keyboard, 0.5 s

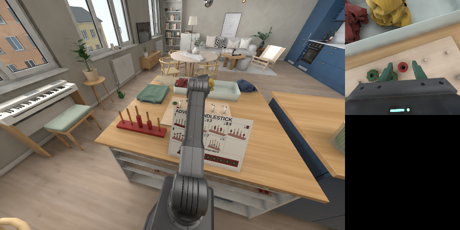R 294 554 953, 25 85 47, 88 0 -47, 53. Base. Head 15 40. Camera 666, 0 65 76, 100 0 0

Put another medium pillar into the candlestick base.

> a1 f10
